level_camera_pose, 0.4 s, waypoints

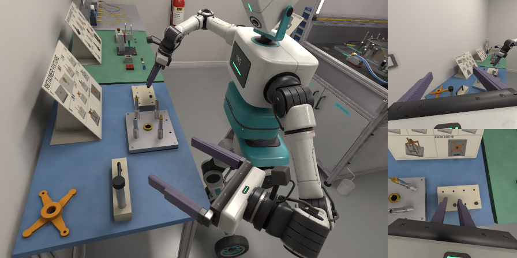R -155 586 1038, -40 92 -3, -7 0 100, 32. L 8 365 330, -81 7 58, 58 -2 81, 128. Base. Camera 709, 7 64 76, 99 -11 0
R461647509460592497493500600032 L502591332419507558558498581128 B500500500

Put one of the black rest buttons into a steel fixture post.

R462665514460592501502500600032 L502591332419507558558498582128
